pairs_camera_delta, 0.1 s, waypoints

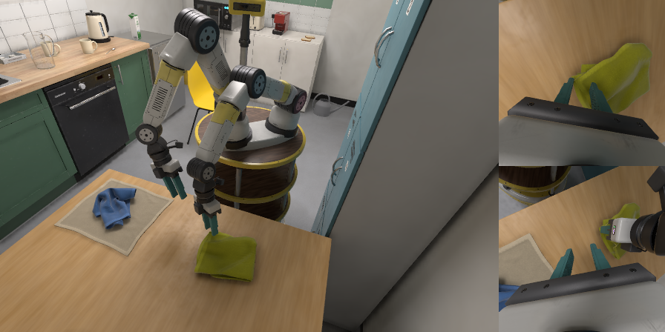R -268 108 994, 25 86 45, 81 6 -58, 40. L -146 240 1002, 6 87 49, 64 34 -68, 37. Camera 873, 8 -78 -62

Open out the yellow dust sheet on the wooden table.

R: position x=+0 y=+0 z=+0 | L: position x=-4 y=+17 z=+13 rotation rx=-0.5 ry=+0.7 rz=+0.6
